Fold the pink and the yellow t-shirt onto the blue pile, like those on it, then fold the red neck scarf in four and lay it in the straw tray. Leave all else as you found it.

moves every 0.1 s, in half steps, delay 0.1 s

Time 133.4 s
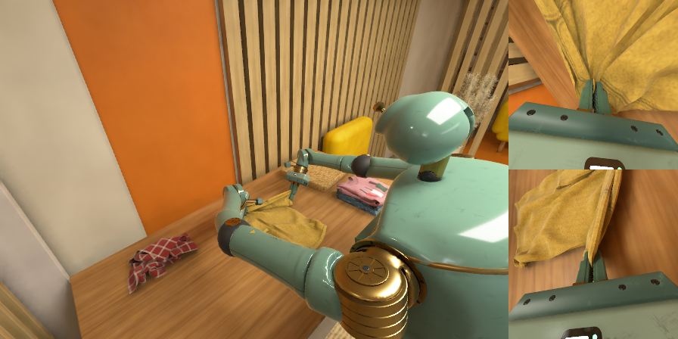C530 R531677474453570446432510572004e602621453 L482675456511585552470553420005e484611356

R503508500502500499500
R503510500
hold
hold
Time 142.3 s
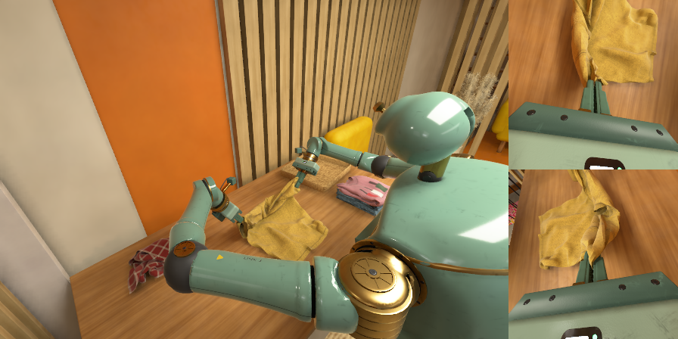C530 R536655469443564448433499574004e623626457 L480648416541584536565500424002e465596324

R514464482500498510500 L475476459511500485500
R514464482500498510500 L475480459511500485500
R517464483500500507500 L477482457514500485500
R517468483500500507500 L482484461512500486500
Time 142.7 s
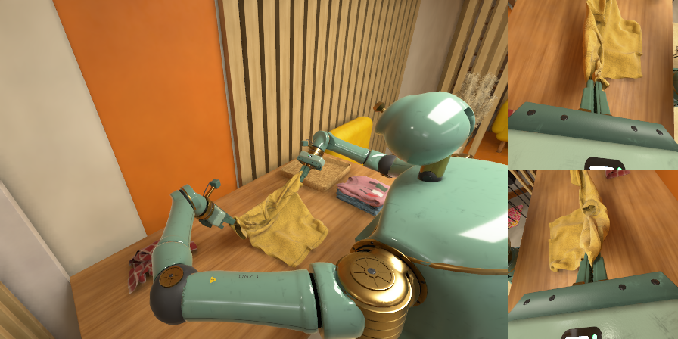C530 R540644465438560448433494574004e631625458 L473639406551573545565501424002e463598308

R512482489 L491494477507500493500
L498506494
hold
L500510500
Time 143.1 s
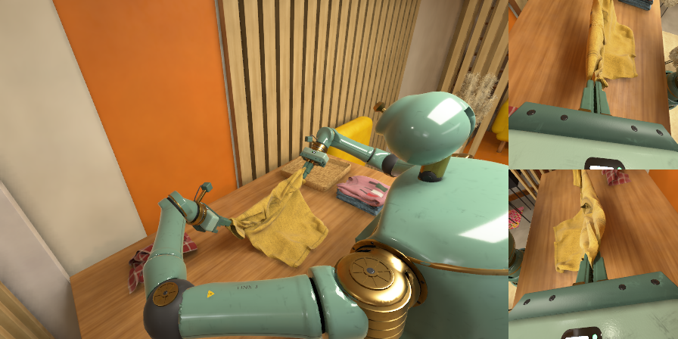C530 R541640464437558448433493573004e633625458 L472637403554570547565501424002e463598305

hold
hold
hold
hold
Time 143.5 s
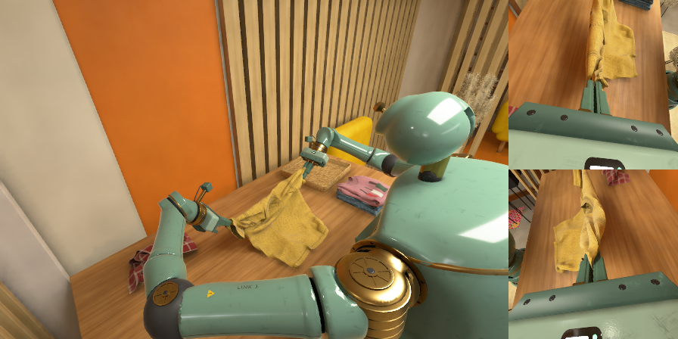C530 R541640463437558448432493573004e633625458 L472637403554570547565501424002e463598305

hold
hold
hold
R510478493 L506478488502500496500
R520444486e513484505 L510446476505500494500
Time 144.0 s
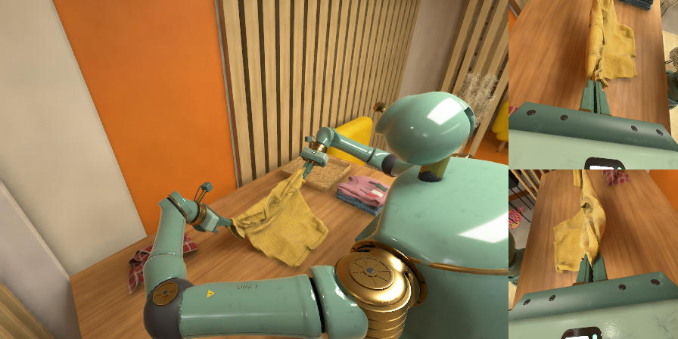C530 R541640463437558448432493573004e633625458 L472637403554570547565501424002e463598305

R524430483e512480506 L514432471505500494500
R526434484 L514434471505500494500
R526438484 L512436472505502494500
R526438481 L512436472505502494500
